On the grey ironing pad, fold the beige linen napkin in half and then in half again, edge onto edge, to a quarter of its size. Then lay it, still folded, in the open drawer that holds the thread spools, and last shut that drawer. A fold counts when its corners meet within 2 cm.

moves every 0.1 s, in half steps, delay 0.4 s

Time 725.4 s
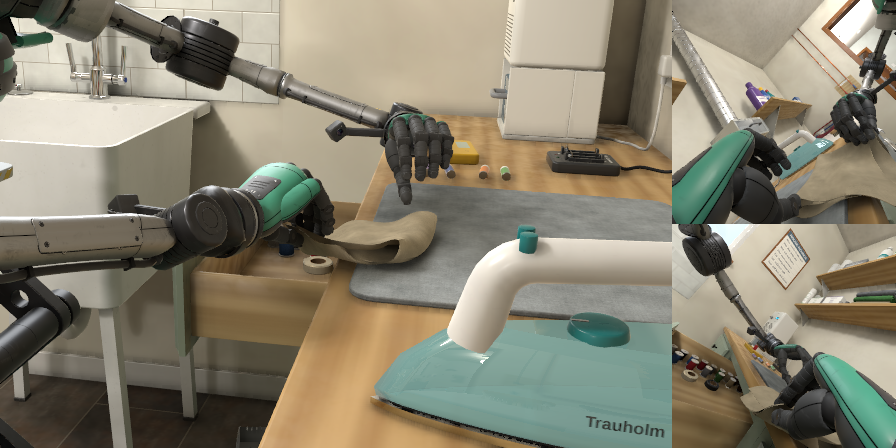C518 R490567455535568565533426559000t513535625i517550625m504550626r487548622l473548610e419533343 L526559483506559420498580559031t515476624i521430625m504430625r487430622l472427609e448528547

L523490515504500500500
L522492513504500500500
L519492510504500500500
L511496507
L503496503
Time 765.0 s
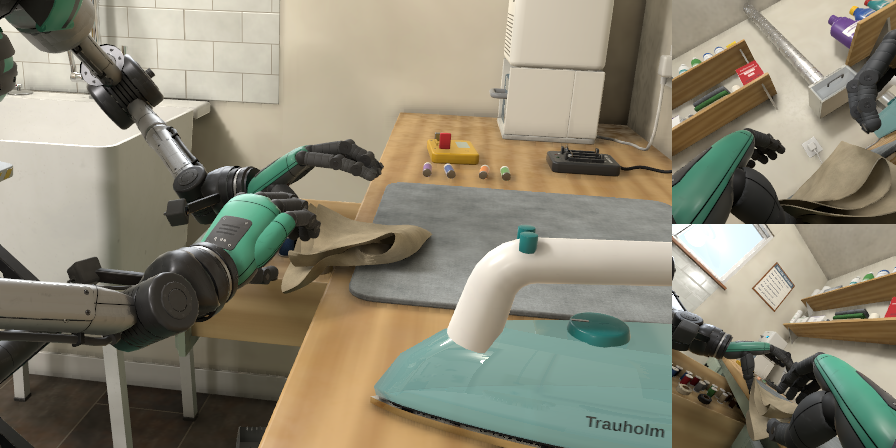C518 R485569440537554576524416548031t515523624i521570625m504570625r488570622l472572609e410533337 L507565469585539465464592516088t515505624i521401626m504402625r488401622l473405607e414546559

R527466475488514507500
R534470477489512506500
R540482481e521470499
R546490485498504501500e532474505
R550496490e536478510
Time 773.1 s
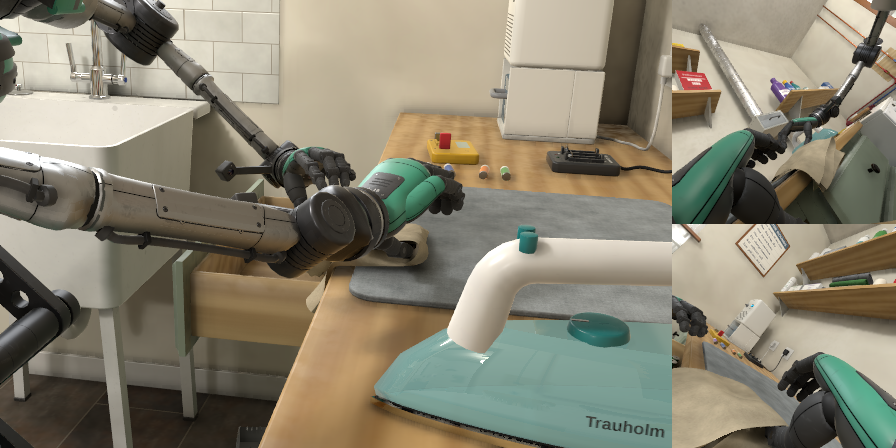C518 R522562445542565563537424553041t515519624i521575625m504575625r488575622l472577609e434523351 L497574499533553421482585550088t515505624i521401626m504402625r488401622l473405607e418521571

R497502497t500503500i500496500m500495500r500495500l500495500
Rt500503500i500496500m500495500r500495500l500495500
R499500496t500504500i500496500m500495500r500495500l500494500
R499502496t500504500i500496500m500495500r500495500l500494500
R497504497t500504500i500496500m500495500r500495500l500494500
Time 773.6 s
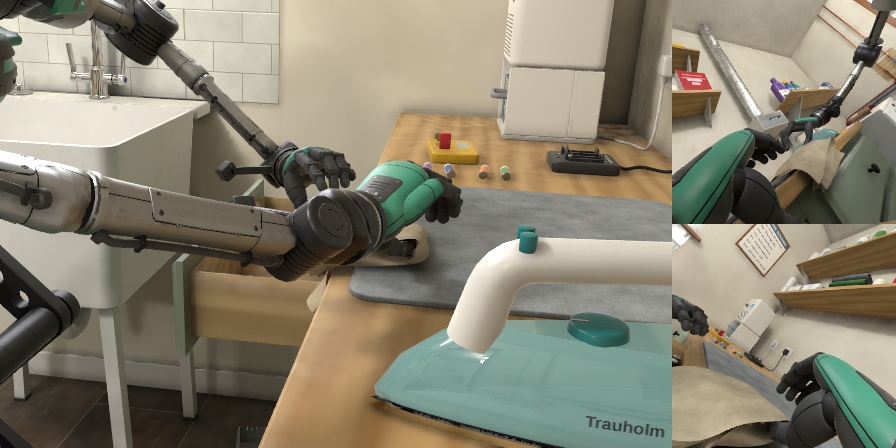C518 R522563444542565563537424553028t515525624i521569625m504568625r488567622l472571609e434523351 L497574499533553421482585550088t515505624i521401626m504402625r488401622l473405607e418521571

R497504497t500504500i500496500m500495500r500495500l500494500
R497504497t499504500i500496500m500495500r500495500l500494500
R497504497t499504500i500496500m500495500r500495500l500494500
R497504497t499504500i500496500m500494500r500494500l501494500
R499504496t500505500i500496500m500494500r500494500l501494500
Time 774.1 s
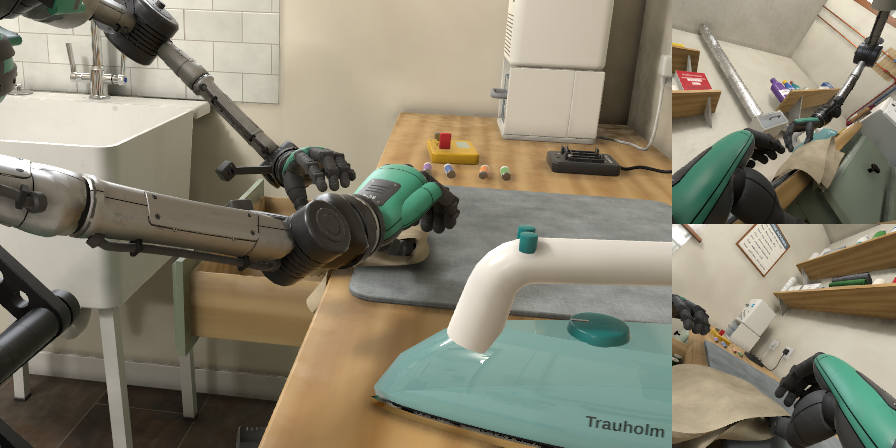C518 R522564444542565563537424553017t516530624i521563625m504561625r488560622l472563610e433523350 L497574499533553421482585550088t515505624i521401626m504402625r488401622l473405607e418521571

R499504496t500505500i500495500m500494499r500494500l500495499
Rt500505500i500495500m500495499
R497502499t500506500i500494500
Rt500508499i499493499m501496499
Rt500505499m501497499
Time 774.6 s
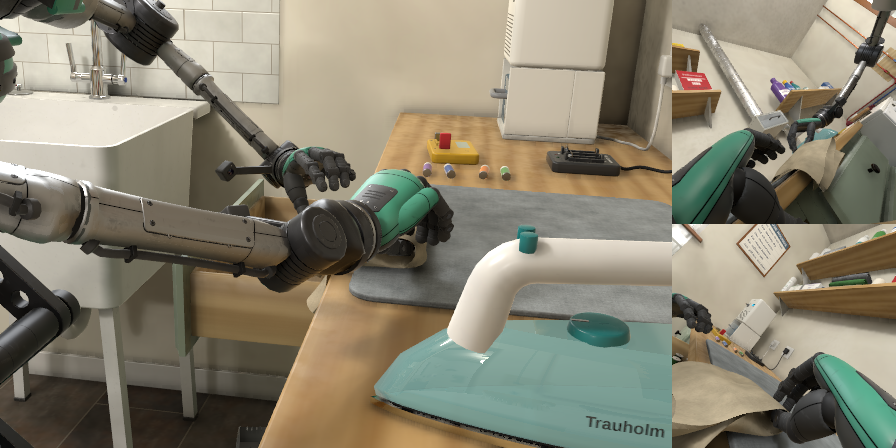C518 R521565443542565564537424553003t515536624i521556625m504552626r488551622l472552610e433524350 L497574499533553421482585550088t515505624i521401626m504402625r488401622l473405607e418521571

Rt501514496i499492497m501494497
Rt502522493i499488496m501492496
Rt502527489i499485494m501490495
hold
hold
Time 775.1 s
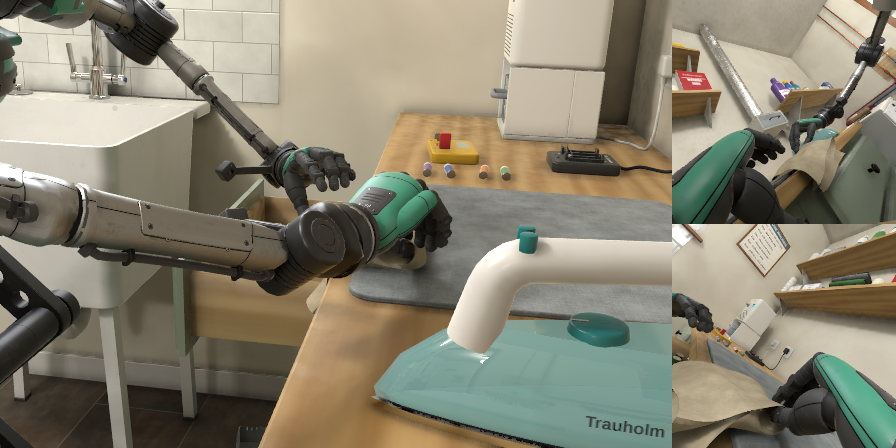C518 R520565443542565564537424553001t515536626i521554627m504551627r488547622l472549609e432524350 L497574499533553421482585550088t515505624i521401626m504402625r488401622l473405607e418521571

hold
R502498493t502526490
R504498488500502500500
R506500483500504500500
R504500483500504500500
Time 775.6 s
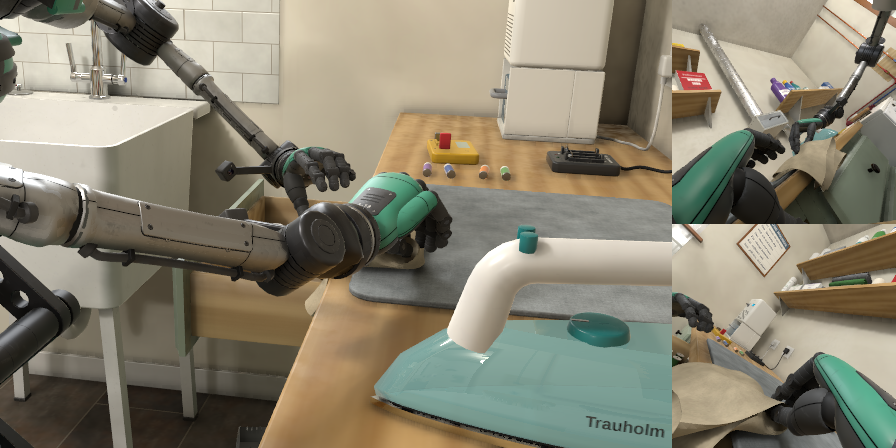C518 R521566443542565564537424553000t515538626i523553626m503551627r488547622l472549609e432524350 L497574499533553421482585550088t515505624i521401626m504402625r488401622l473405607e418521571

R504500483500504500500
R505500485500504500500
R507500485500504500500
R507498485498504501500
R504498483500504500500
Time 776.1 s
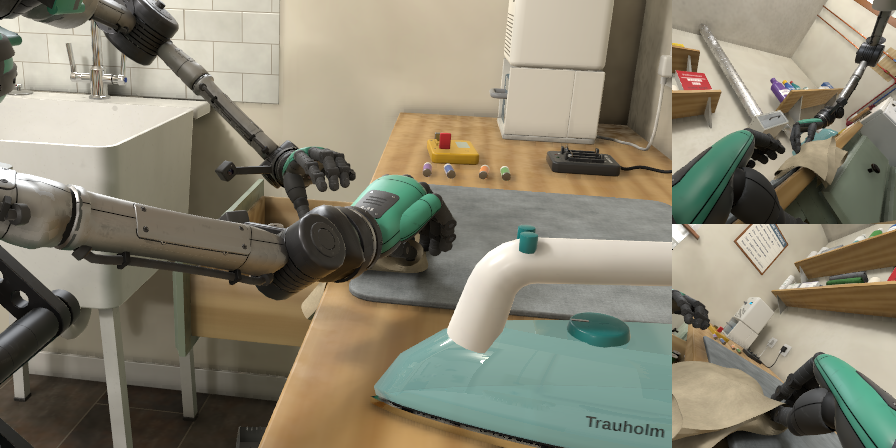C518 R522565440543565563538424553000t515538626i524553626m503551628r488547622l472549609e431524349 L497574499533553421482585550088t515505624i521401626m504402625r488401622l473405607e418521571

R503500486500504500500
R503500490
R501500497
hold
hold
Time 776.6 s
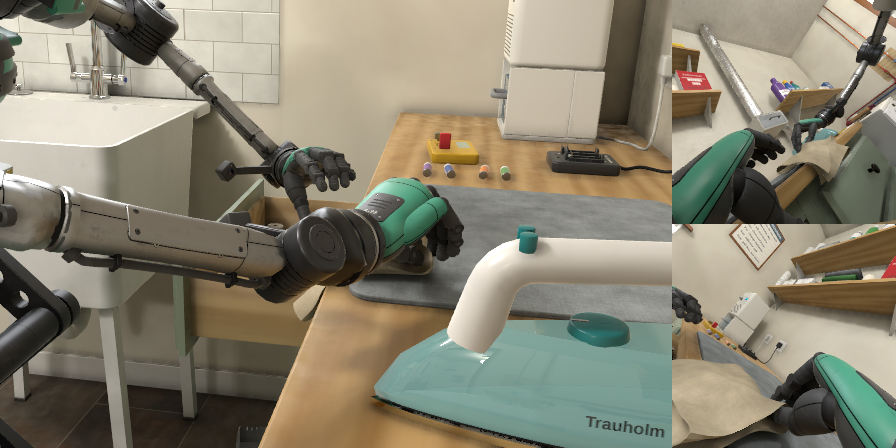C518 R523565436545565561540424551000t515537626i524552626m503551628r488547622l472549609e430524347 L497574499533553421482585550088t515505624i521401626m504402625r488401622l473405607e418521571

hold
hold
hold
hold
hold
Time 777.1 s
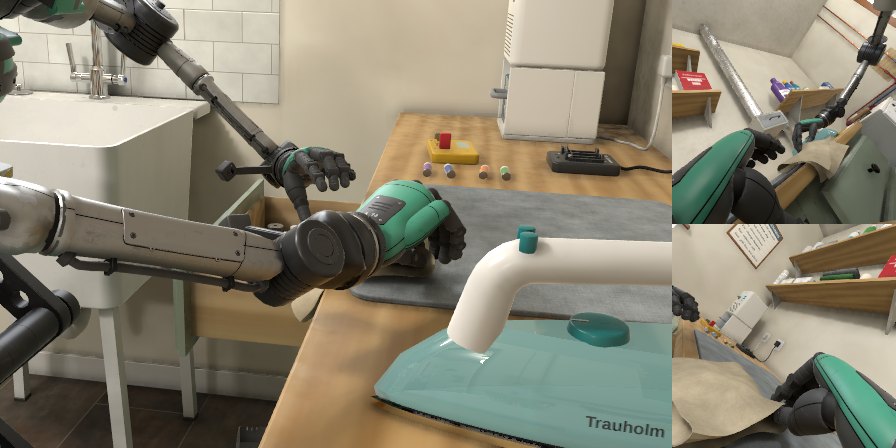C518 R523565435546565561541424551000t515537626i524552626m503551628r488547622l472549609e430524347 L497574499533553421482585550088t515505624i521401626m504402625r488401622l473405607e418521571

hold
hold
hold
hold
hold
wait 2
